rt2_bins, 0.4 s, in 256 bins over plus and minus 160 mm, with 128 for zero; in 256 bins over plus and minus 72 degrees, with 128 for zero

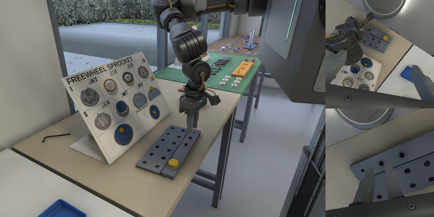R 322 -86 947, 0 0 -100, 43 90 0, 20. L 316 18 1345, 0 0 -100, 0 100 0, 110. Base. Camera 296 588 1358, 17 -87 -45, -98 -19 0

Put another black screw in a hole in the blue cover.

0 128 130 118 128 128 128 209 128 128 128 128 128 128 0 128 128 128
